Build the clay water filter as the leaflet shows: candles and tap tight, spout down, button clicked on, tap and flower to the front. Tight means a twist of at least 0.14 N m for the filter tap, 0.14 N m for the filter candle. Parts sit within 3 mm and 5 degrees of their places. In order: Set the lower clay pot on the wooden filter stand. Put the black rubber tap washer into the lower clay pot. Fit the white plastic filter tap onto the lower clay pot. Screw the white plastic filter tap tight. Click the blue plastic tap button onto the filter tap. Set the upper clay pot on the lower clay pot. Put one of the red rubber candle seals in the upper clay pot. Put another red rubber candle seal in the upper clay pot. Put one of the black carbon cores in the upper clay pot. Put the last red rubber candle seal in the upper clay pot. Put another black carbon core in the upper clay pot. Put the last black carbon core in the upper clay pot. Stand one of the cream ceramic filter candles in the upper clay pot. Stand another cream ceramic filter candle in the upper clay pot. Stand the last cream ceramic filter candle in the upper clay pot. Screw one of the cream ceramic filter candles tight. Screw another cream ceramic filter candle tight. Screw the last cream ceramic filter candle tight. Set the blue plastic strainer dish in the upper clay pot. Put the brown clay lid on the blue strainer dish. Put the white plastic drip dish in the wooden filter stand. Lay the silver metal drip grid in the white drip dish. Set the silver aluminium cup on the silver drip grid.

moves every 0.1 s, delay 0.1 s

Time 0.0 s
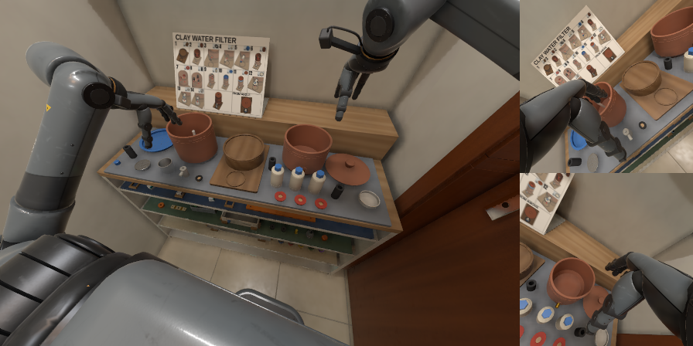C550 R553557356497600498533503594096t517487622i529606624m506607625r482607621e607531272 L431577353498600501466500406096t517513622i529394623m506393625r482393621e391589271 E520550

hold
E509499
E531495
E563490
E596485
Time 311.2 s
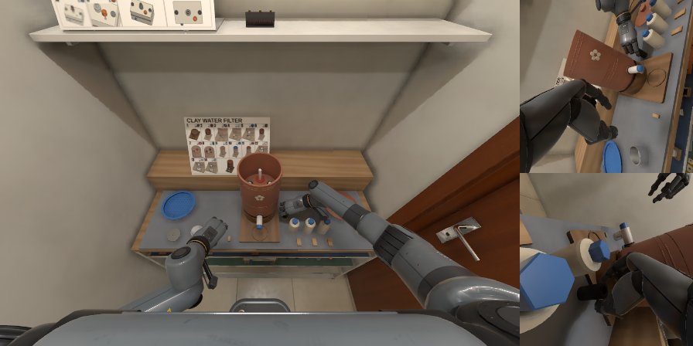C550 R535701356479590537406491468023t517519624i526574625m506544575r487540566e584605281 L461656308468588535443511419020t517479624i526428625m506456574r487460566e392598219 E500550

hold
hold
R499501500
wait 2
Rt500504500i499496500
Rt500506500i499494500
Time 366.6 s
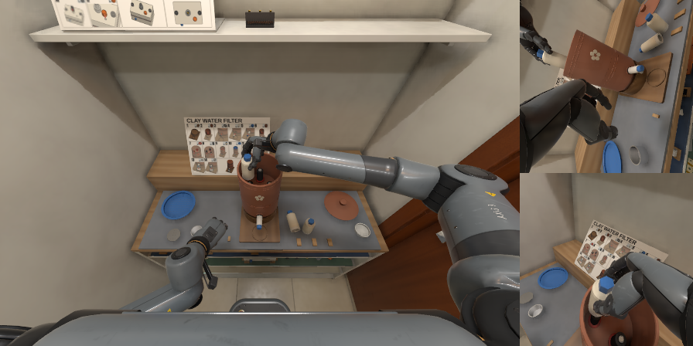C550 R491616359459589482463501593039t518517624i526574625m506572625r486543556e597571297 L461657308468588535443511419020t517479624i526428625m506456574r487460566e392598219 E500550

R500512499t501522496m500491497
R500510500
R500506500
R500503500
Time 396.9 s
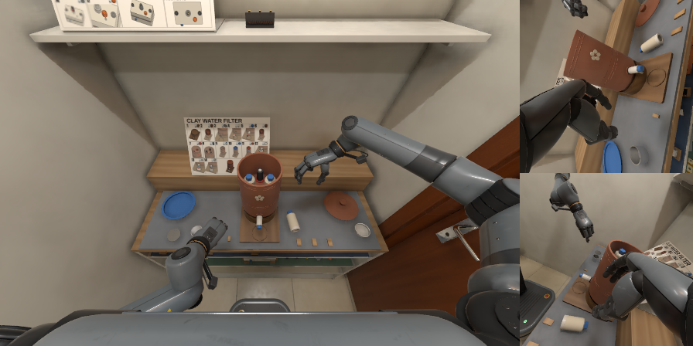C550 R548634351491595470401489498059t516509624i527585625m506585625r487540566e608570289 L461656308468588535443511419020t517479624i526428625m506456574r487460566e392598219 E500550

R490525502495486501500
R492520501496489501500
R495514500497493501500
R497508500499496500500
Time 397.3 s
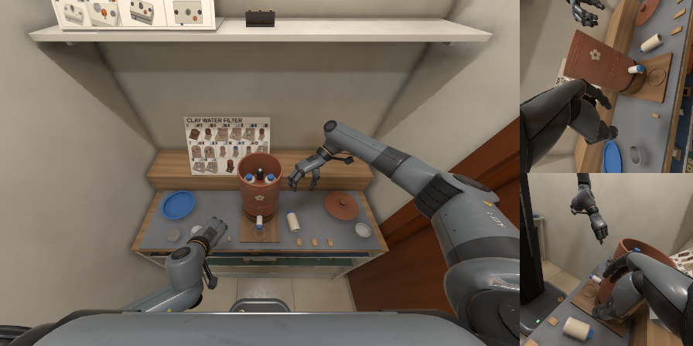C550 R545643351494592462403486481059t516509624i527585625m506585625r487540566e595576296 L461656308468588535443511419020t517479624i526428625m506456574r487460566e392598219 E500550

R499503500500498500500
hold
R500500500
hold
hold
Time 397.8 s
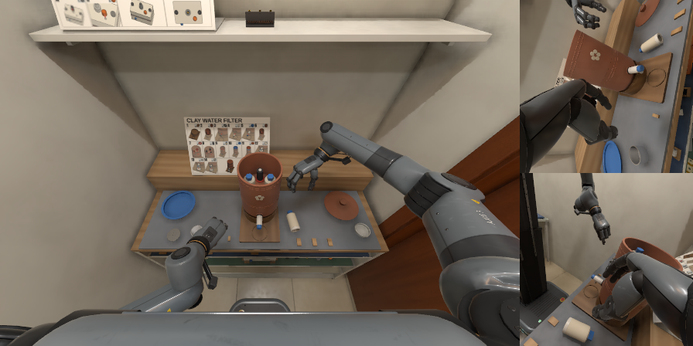C550 R544644351495592462403486480059t516509624i527585625m506585625r487540566e593577297 L461656308468588535443511419020t517479624i526428625m506456574r487460566e392598219 E500550

R500503500 L500503500
R500508500e500506501 L500508500e498507502
R500514499e501513501 L500513500e498513502
R501518500e500518500 L500518500e499518500
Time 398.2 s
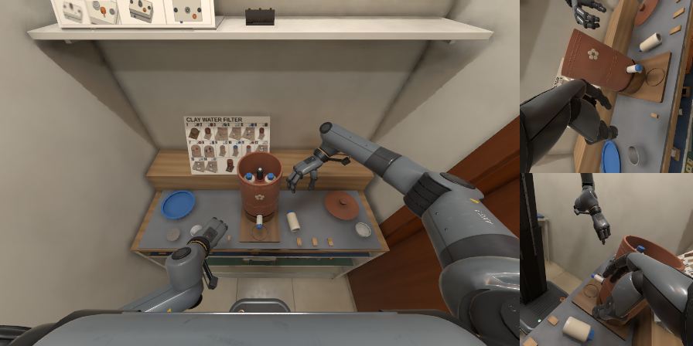C550 R544645351495592462403486480059t516509624i527585625m506585625r487540566e593577298 L461657308468588535443511419020t517479624i526428625m506456574r487460566e392598219 E500550

R500522501e498521501 L500523500e501520499
R500525500e497522501 L500525500e501521499
R500522500e499520500 L500521500e500520499
R500519500e500520500 L500519500e500519500
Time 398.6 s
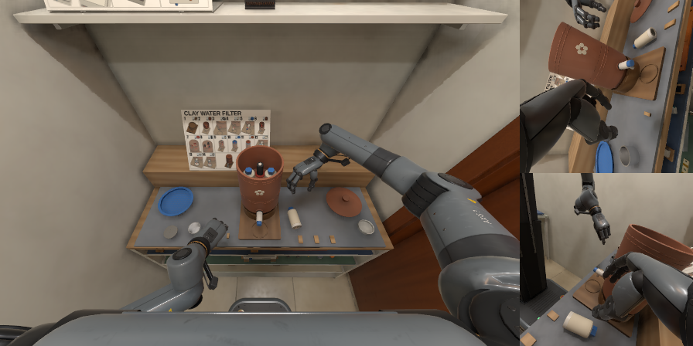C550 R544647351495592462403486480059t516509624i527585625m506585625r487540566e593577298 L461658308468588535443511419020t517479624i526428625m506456574r487460566e392598219 E500550

R500517499e501519500 L500518500e499519500
R500519499e500519500 L500519500e500519500
R500519500e500519500 L500518500e500519500
R500519500e499519501 L500519500e500519500
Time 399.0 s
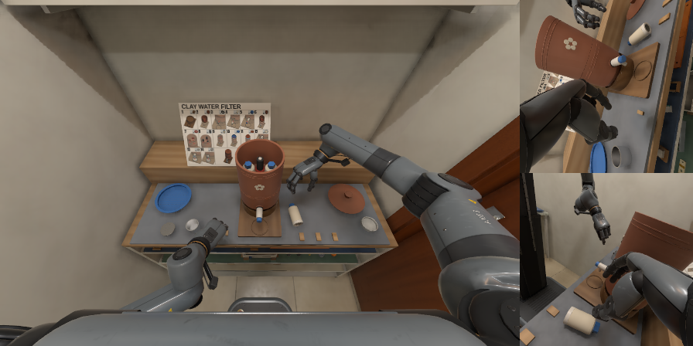C550 R544646351495592462403486480059t516509624i527585625m506585625r487540566e593577298 L461658308468588535443511419020t517479624i526428625m506456574r487460566e392599219 E500550

R500519500e500519501 L500519500e500519500
R500518500e500519500 L500518500e499519500
R500518500e500519500 L500518500e499519500
R500519500e500519500 L500519500e500519500
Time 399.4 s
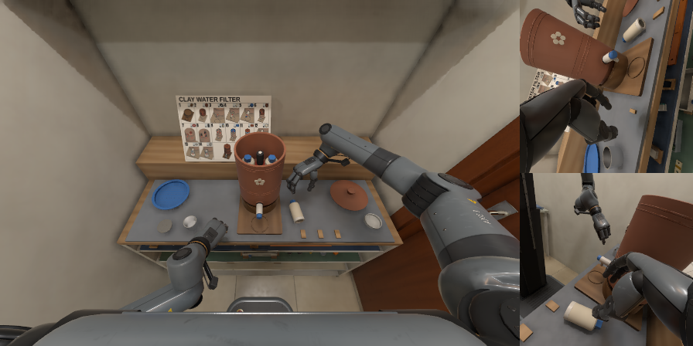C550 R544646351495592462403486480059t516509624i527585625m506585625r487540566e593577298 L461658308468588535443511419020t517479624i526428625m506456574r487460566e392598219 E500550

R500518500e500519500 L500518499e500519500
R500519500e500519500 L500519499e500519500
R500519500e500519500 L500520500e500519500
R500518500e500519500 L500518500e500519500
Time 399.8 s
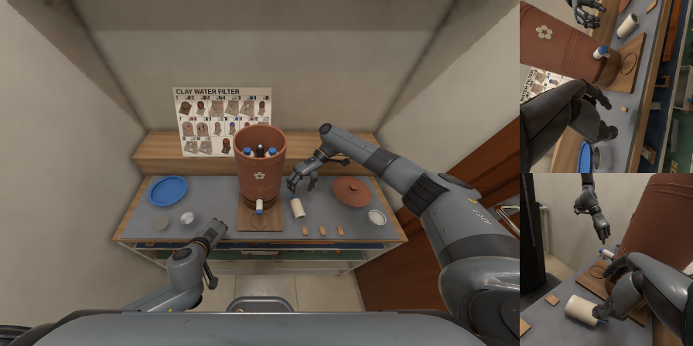C550 R544646351495592462403486480059t516509624i527585625m506585625r487540566e593577298 L461658308468588535443511419020t517479624i526428625m506456574r487460566e392598219 E500550

R500518499e500519500 L500518500e499519500
R500518499e501518500 L500518500e499519500
R500514500e502517500 L500514500e498518500
R500509500e502512500 L500508500e498513500
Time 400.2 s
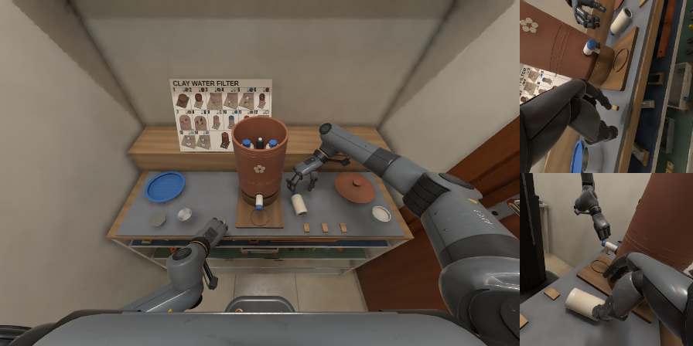C550 R544645351495592462403486480059t516509624i527585625m506585625r487540566e593577298 L461657308468588535443511419020t517479624i526428625m506456574r487460566e392598219 E500550

R500503500e501505500 Le499505500
L500501500
hold
hold
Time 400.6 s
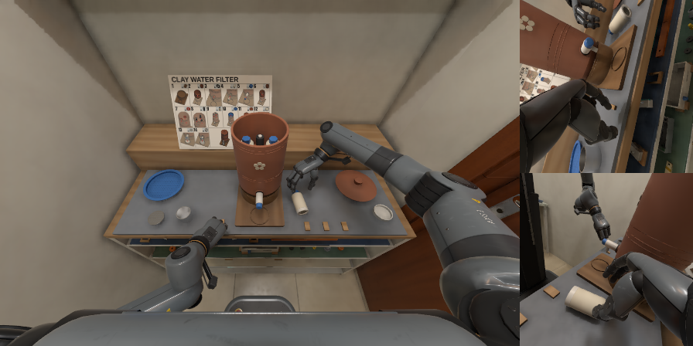C550 R544644351495592462403486480059t516509624i527585625m506585625r487540566e594576298 L461656308468588535443511419020t517479624i526428625m506456574r487460566e392598219 E500550

R500501500
R500503500
R500505500
R499508500
R498511499
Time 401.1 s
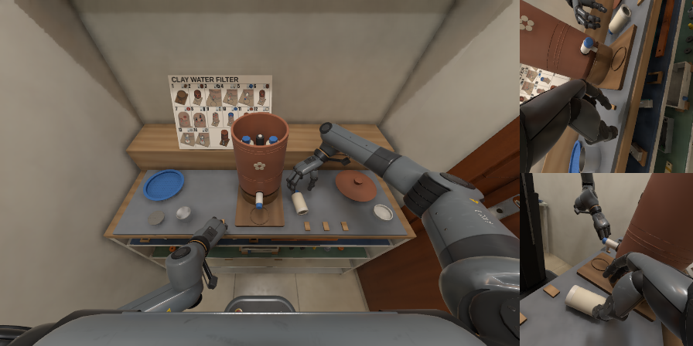C550 R544646351495592462403486480059t516509624i527585625m506585625r487540566e592577298 L461657308468588535443511419020t517479624i526428625m506456574r487460566e392598219 E500550

R498514499
R497516500
R498517500
R499516500
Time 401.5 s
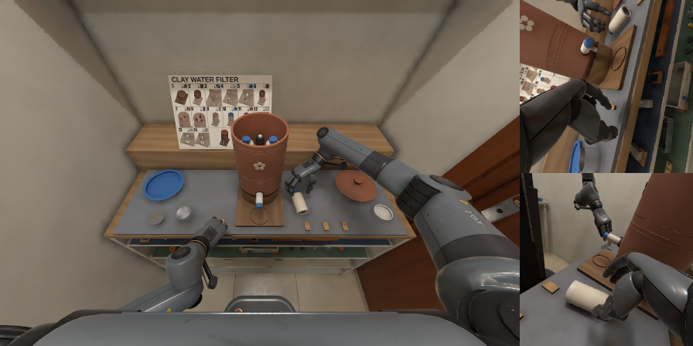C550 R543652351495592462403486480059t516509624i527585625m506585625r487540566e589581298 L461657308468588535443511419020t517479624i526428625m506456574r487460566e392598219 E500550

R500514500
R500512500
R500511500
R500508500
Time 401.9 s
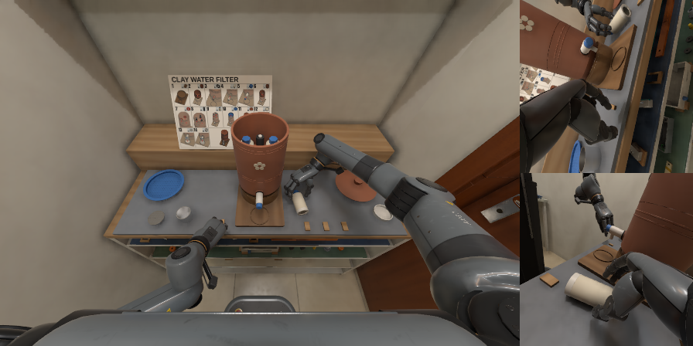C550 R543659351495592462403486480059t516509624i527585625m506585625r487540566e585583299 L461657308468588535443511419020t517479624i526428625m506456574r487460566e392598219 E500550

R499506500
R499504501
hold
hold
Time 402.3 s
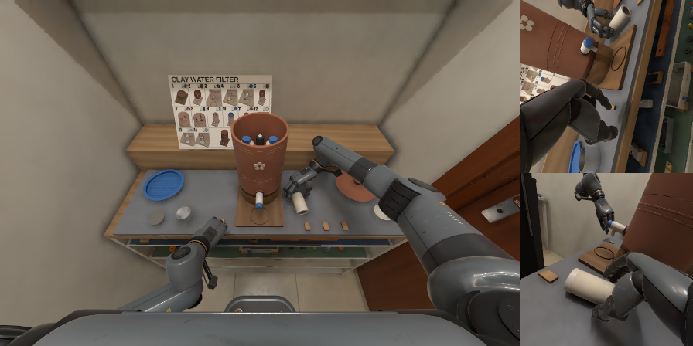C550 R543661351495592462403486480059t516509624i527585625m506585625r487540566e583584299 L461657308468588535443511419020t517479624i526428625m506456574r487460566e392598219 E500550

hold
R501500498
hold
R501500498
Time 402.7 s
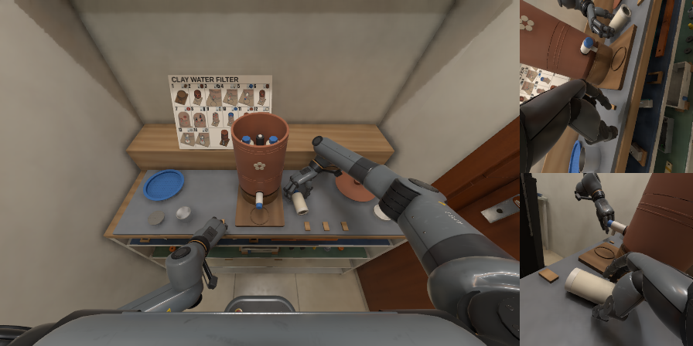C550 R543661351495592462403486480059t516509624i527585625m506585625r487540566e584584299 L461657308468588535443511419020t517479624i526428625m506456574r487460566e392598219 E500550

R501499498
R501499498
hold
hold
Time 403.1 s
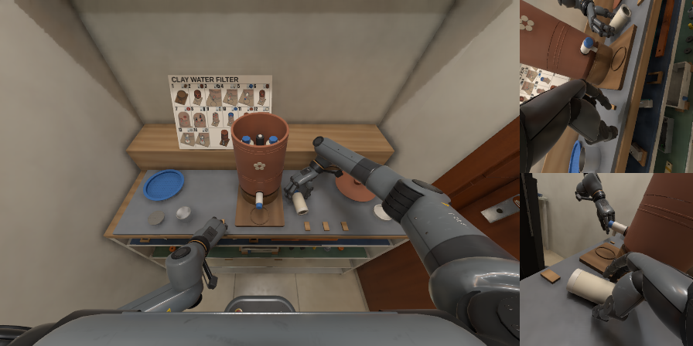C550 R543661350495592462403486480059t516509624i527585625m506585625r487540566e585584298 L461657308468588535443511419020t517479624i526428625m506456574r487460566e392598219 E500550

Rt500502500i500497500m500497500
Rt500504500i500495500m500495500
Rt500504500m500495500
Rt500504500i500495500m500495500
Rt500504500i500495500m500494500
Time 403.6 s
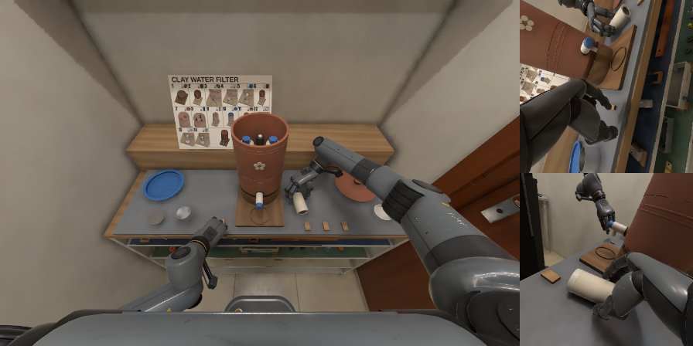C550 R543661350495592462403486480050t516513624i527580625m506579625r487540566e585584298 L461657308468588535443511419020t517479624i526428625m506456574r487460566e392598219 E500550

Rt500504500i500495500m500494500
Rt500504500i500495500m500494500
Rt500499500i500495500m500500499
Rt500501500i500499500m500498499
Rt501510498i500497499m500494498r500500499
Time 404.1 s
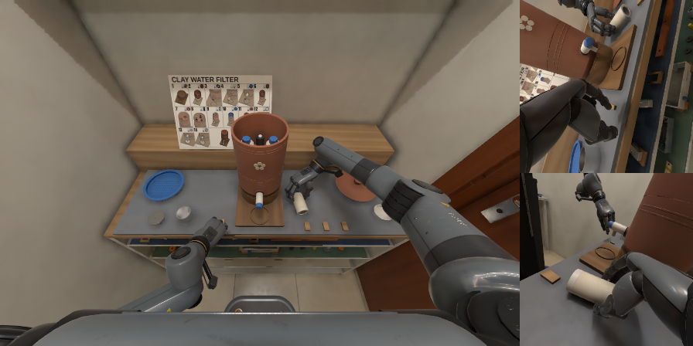C550 R543661350495592462403486480044t516514624i526574625m506576625r487540566e585584299 L461657308468588535443511419020t517479624i526428625m506456574r487460566e392598219 E500550

Rt502520497i499493499m500490498r500500497
Rt502525495i499489498m500487497
Rr500500497
Rt502524495i499487498m500486496r500500497
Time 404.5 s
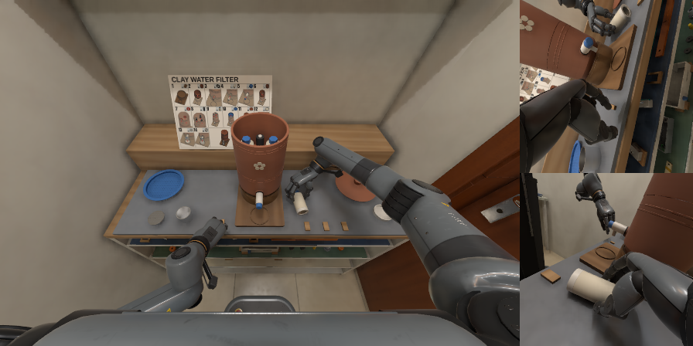C550 R543661350495592462403486480041t517517624i526574625m506575625r487541563e585584298 L461657308468588535443511419020t517479624i526428625m506456574r487460566e392598219 E500550

hold
Rr500500497
hold
Ri499488497r500500497
hold
R501498499
R501496499r500501499
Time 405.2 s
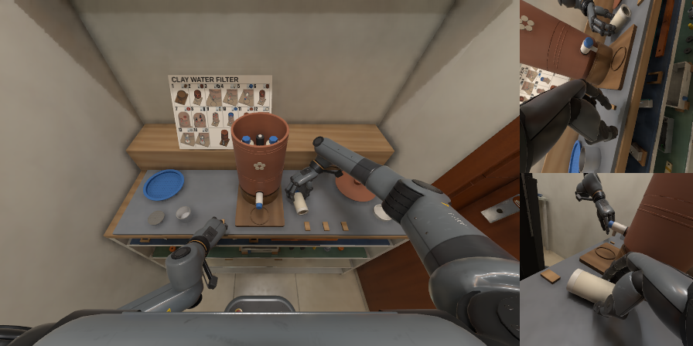C550 R543661350495592462403486480040t517517624i526573625m506574625r487541558e586584298 L461657308468588535443511419020t517479624i526428625m506456574r487460566e392598219 E500550

R501494500501500500500
R502492501503500500500
R503489500505500501500r500501499e518492494
R505487500508500502500
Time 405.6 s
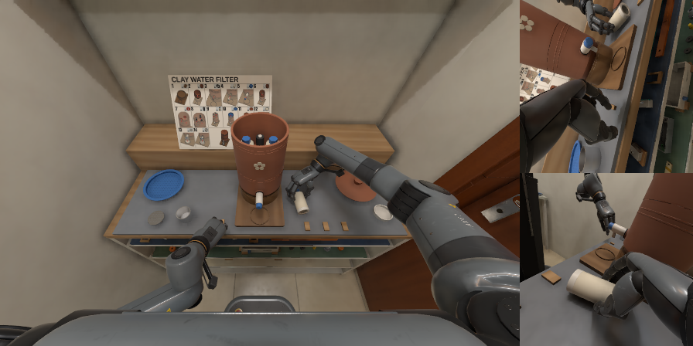C550 R544658350495593465403487479040t517517624i526573625m506574625r487542557e591582296 L461657308468588535443511419020t517479624i526428625m506456574r487460566e392598219 E500550

R506486500511500502500
R507486499513501502500
R508487498514501502500
R507488499514501503500
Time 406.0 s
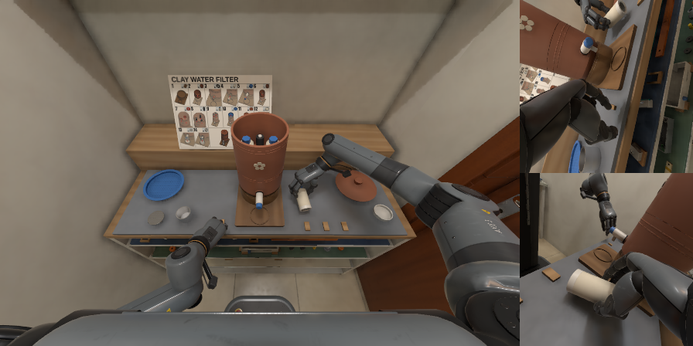C550 R547652351492598482403488478040t517517624i526573625m506574625r486542557e603578289 L461657308468588535443511419020t517479624i526428625m506456574r487460566e392598219 E500550

R506490499515500503500
R506492498515500502500
R506494498514501502500
R506495498514501503500e516493481
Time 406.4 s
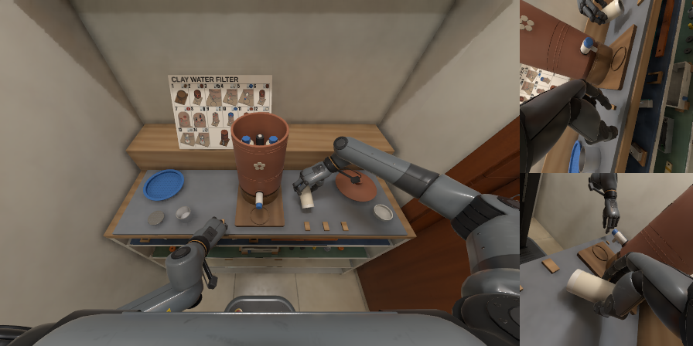C550 R549648351488599505404490476040t517517624i526573625m506574625r486542557e613576280 L461657308468588535443511419020t517479624i526428625m506456574r487460566e392598219 E500550

R506496498515500503500e515493481
R505497499515500502500e514495481
R505497499515500502500e512497481
R505496499515501503500e511496481
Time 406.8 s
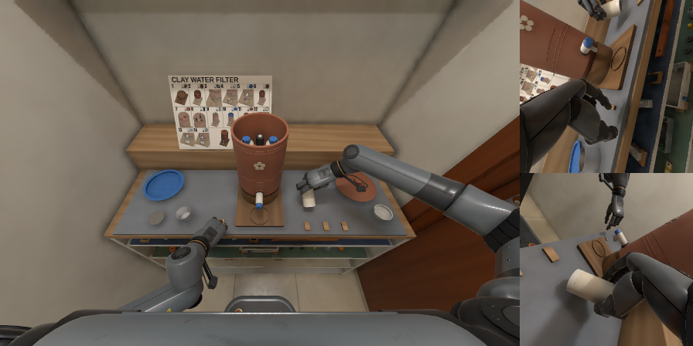C550 R552647351484595527404492474040t517517624i526573625m506574625r486542557e619573272 L461656308468588535443511419020t517479624i526428625m506456574r487460566e392598219 E500550

R505496499515501503500
R505497498515500502500
R505497498515500502500
R505498499515501502500
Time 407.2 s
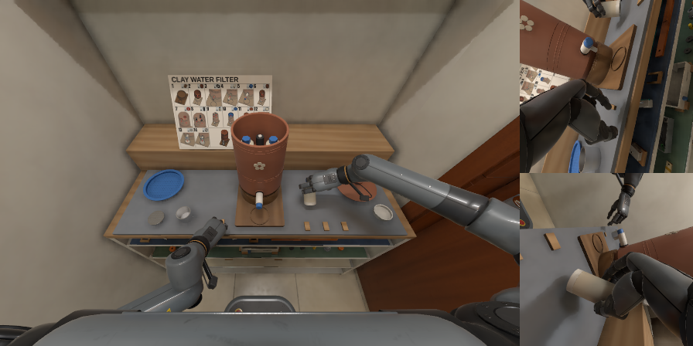C550 R554645352481585548404494473040t517517624i526573625m506574625r486542557e623572263 L461657308468588535443511419020t517479624i526428625m506456574r487460566e392598219 E500550

R505499499514501503500
R504500499515500503500t501525494r500501500
R504502499515500502500
R504503499515500502500
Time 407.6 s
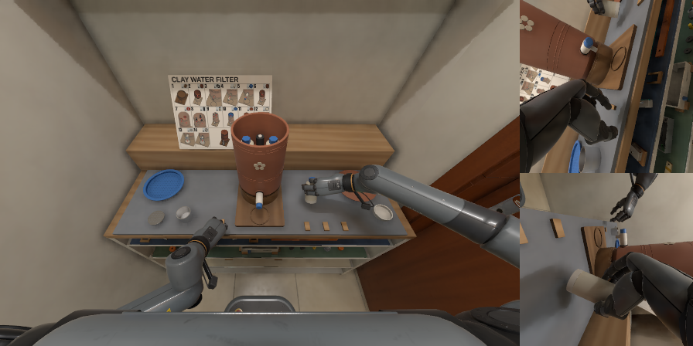C550 R556645352478571567404496473040t516517624i526573625m506574625r486543557e625575255 L461657308468588535443511419020t517479624i526428625m506456574r487460566e392598219 E500550

R503503499515501503500
R503504499515501503500e496520481
R504505500515500502500
R503505500513500502500
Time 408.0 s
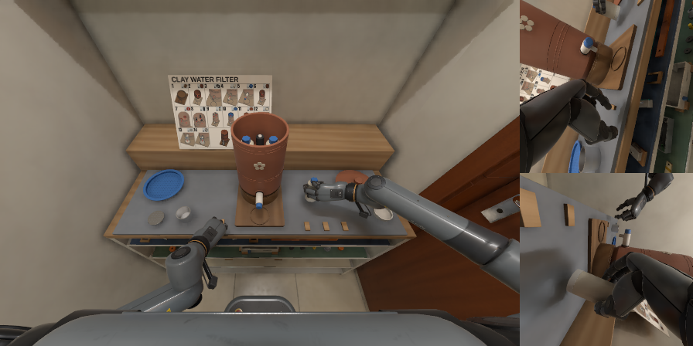C550 R557645352476553581404498473040t516517623i526573625m506574625r486543557e623584247 L461656308468588535443511419020t517479624i526428625m506456574r487460566e392598219 E500550

R502505500512501502500
R502506500510501501500
R502507500507500501500
R500506500e490515493
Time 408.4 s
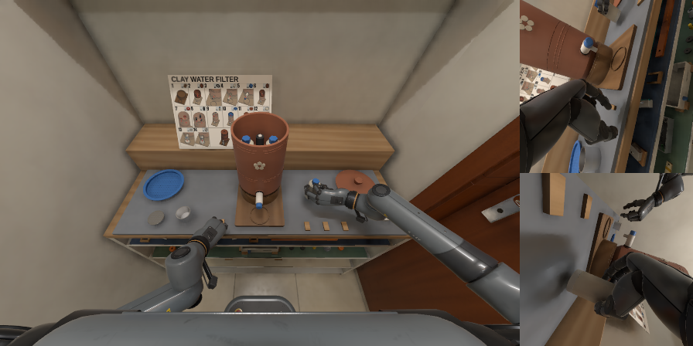C550 R558648353476539589404500474040t516517623i526573625m506574625r486543557e618594241 L461656308468588535443511419020t517479624i526428625m506456574r487460566e392598219 E500550

R500505500501501500500e492511495
R500504499
R500501500
hold
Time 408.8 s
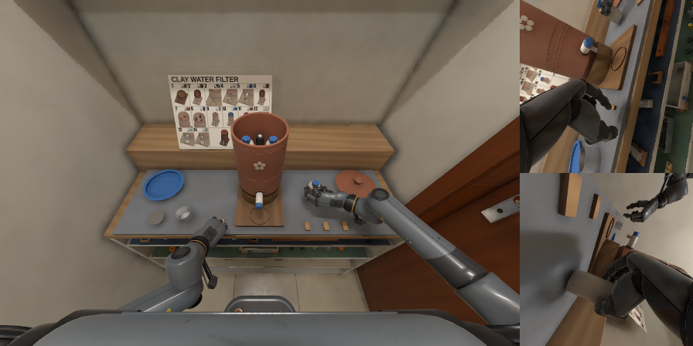C550 R559650353476537590403500474040t516517623i526573625m506574625r486543557e616597239 L461656308468588535443511419020t517479624i526428625m506456574r487460566e392598219 E500550

hold
hold
R499501500
R499501500500500499500
R500502501499500499500
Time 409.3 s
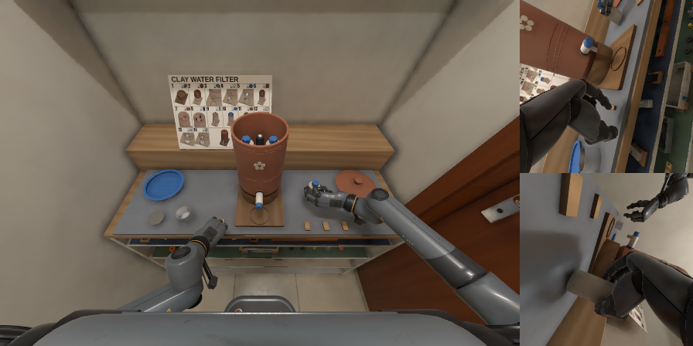C550 R558650353476537590403501474040t516517623i526573625m506574625r486543557e616597239 L461656308468588535443511419020t517479624i526428625m506456574r487460566e392598219 E500550

R500502501
R500503500
R500503499
R500502499
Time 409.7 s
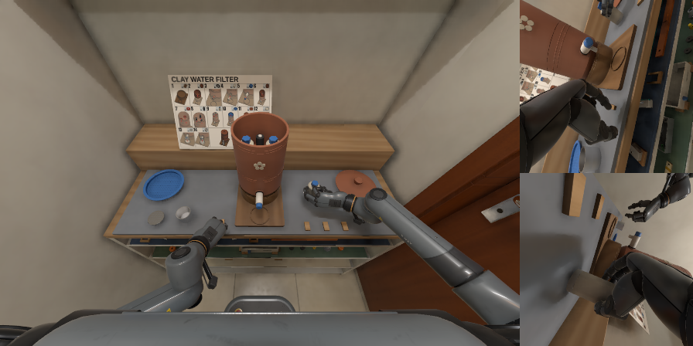C550 R558651353476538590403501474040t516517623i526573625m506574625r486543557e615597240 L461656308468588535443511419020t517479624i526428625m506456574r487460566e392598219 E500550

hold
R499501500
hold
R500501499
hold
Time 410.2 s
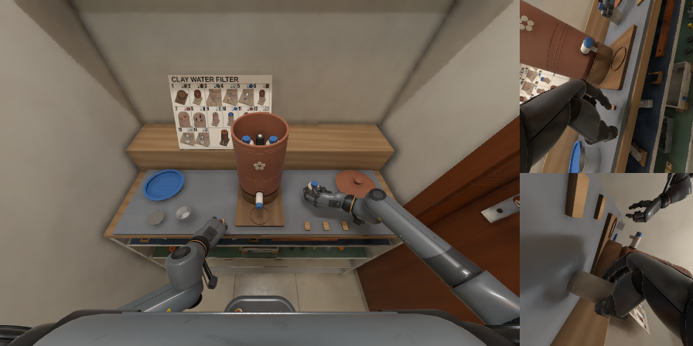C550 R558652353476538590403501474040t516517623i526573625m506574625r486543557e615597240 L461656308468588535443511419020t517479624i526428625m506456574r487460566e392598219 E500550

Rt503524495
R500501500
hold
R500500500
Rt502519497i499491499m500491498
Rt501506499i500497499m500497499
Rt500499500i500501500m500501500
Rt500499500i500501500m500501500
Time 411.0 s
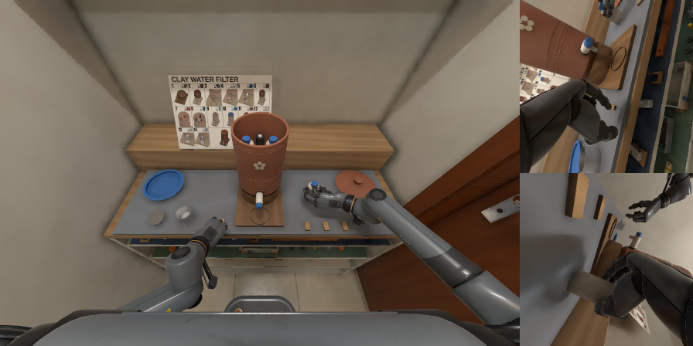C550 R558652353476538590403501474043t516515623i526574625m506575625r486543557e615597240 L461656308468588535443511419020t517479624i526428625m506456574r487460566e392598219 E500550

Rt500499500i500502500m500502500
Rt500498500i500502500m500502500
Rt500495500i501506500m500506500r500499501
Rt501492500i501509500m500509500r500499505
R500499500t501495500i501508500
Rt501498500r500499505
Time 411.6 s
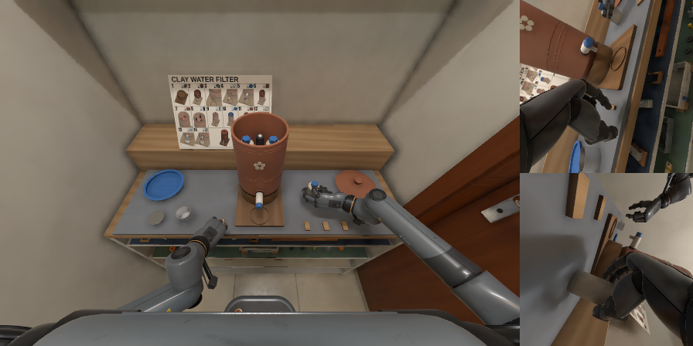C550 R558652353476538590403501474059t516508623i527583625m506584625r487542561e615597240 L461656308468588535443511419020t517479624i526428625m506456574r487460566e392598219 E500550

Rr500499505
Rr500499504
Rr500499503
Rr500499502
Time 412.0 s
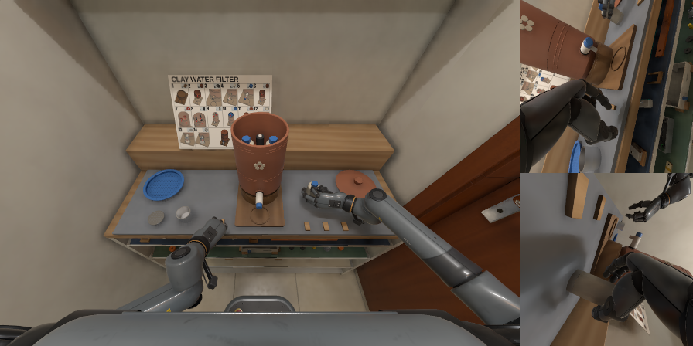C550 R558652353476538590403501474061t517508623i527585625m506585625r487540566e615597240 L461656308468588535443511419020t517479624i526428625m506456574r487460566e392598219 E500550

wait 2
R500500500499499499500
R500499500498499499500
R500497501497500499500
R500496502495501499500
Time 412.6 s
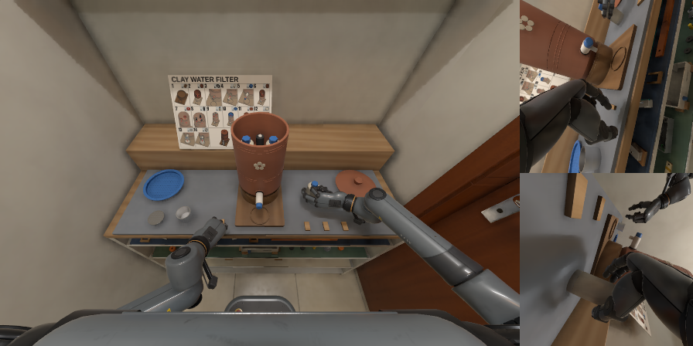C550 R558652353476540589404501473061t517508623i527585625m506585625r487540567e617595241 L461656308468588535443511419020t517479624i526428625m506456574r487460566e392598219 E500550

R500495502493500498500
R500494502492500498500
R500494502491500498500
R500495502490500497500
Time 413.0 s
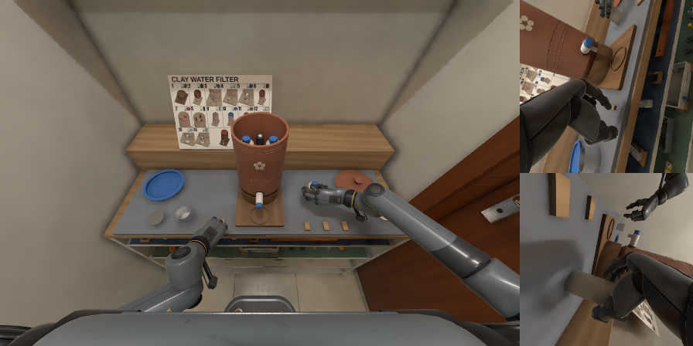C550 R558650354478550584404501474061t517508623i527585625m506585625r487540567e621588246 L461656308468588535443511419020t517479624i526428625m506456574r487460566e392598219 E500550

R500496502489500497500
R500497502488500497500e506478520
R500498501487499497500
R500498501487500496500
